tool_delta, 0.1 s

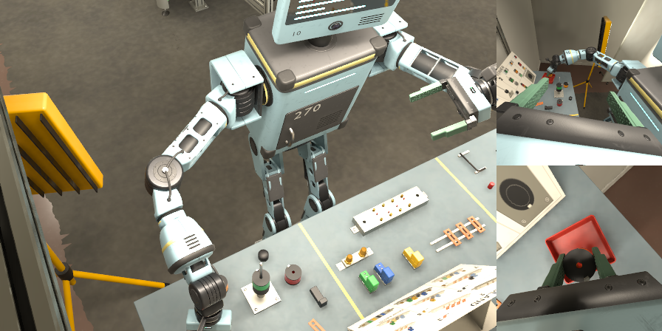R -122 1292 355, -2 92 -39, -100 -1 3, 48. L 387 804 729, -92 34 -19, -19 1 98, 110. Base. Camera 1376, -1 80 59, 100 2 0

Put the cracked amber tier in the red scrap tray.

R504500513500500500490 L500500500 B500500500
